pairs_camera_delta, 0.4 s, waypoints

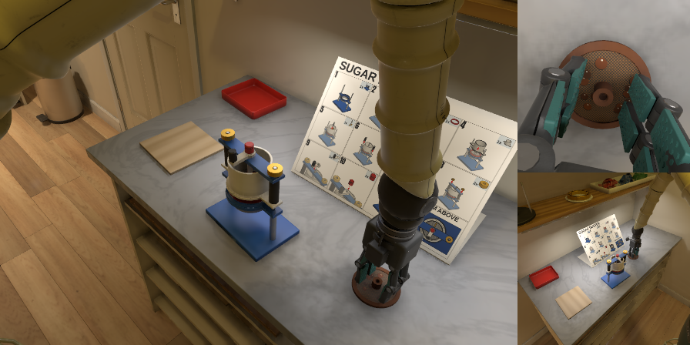R 227 203 771, 0 76 65, 64 50 -58, 44. Base. Camera 680, 0 -76 -65

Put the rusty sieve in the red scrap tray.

position x=-1 y=-1 z=-1 grip=-37 | base forward=+0 left=+0 turn_left=+0.0
